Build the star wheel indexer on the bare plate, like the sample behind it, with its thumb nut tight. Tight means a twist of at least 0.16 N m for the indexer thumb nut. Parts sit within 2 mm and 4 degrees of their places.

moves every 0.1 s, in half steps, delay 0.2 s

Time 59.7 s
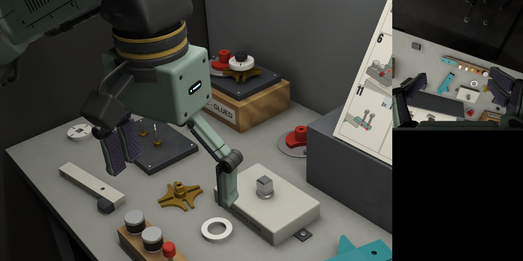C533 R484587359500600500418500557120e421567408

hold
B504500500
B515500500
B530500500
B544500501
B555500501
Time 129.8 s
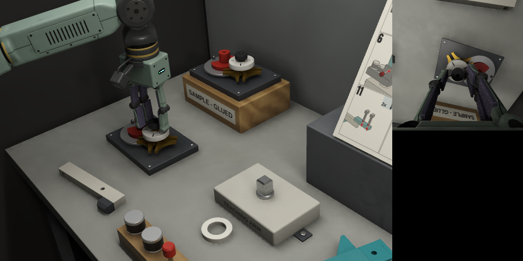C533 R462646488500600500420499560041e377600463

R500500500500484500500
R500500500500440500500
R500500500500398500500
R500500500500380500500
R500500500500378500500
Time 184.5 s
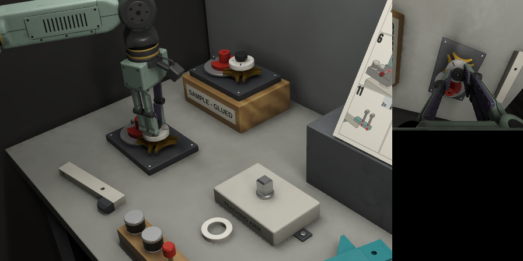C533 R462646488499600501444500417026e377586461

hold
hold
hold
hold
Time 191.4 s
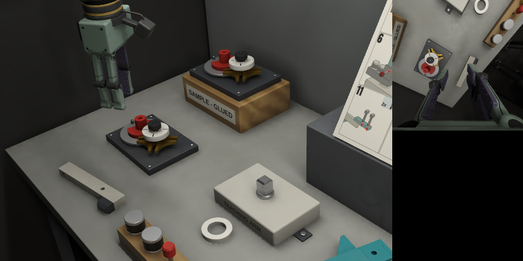C533 R453614461499600501464500407041e365568448

R500500500
hold
hold
hold
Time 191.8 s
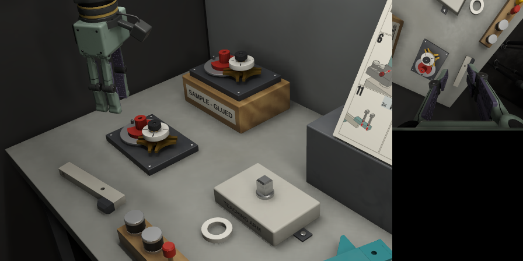C533 R452614459499600500464500407041e364567447

hold
hold
hold
hold
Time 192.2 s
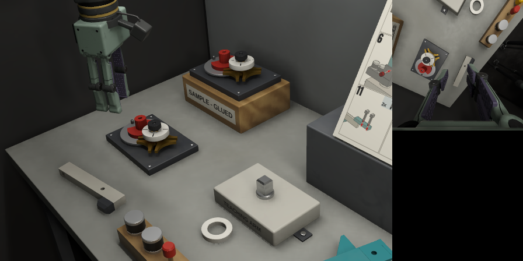C533 R452614459499600500464499407041e364567447

hold
hold
hold
hold
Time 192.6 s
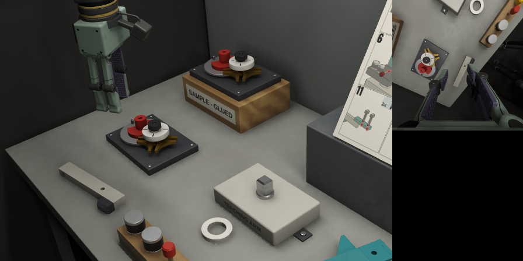C533 R452614459499600500464499407041e364567447

done
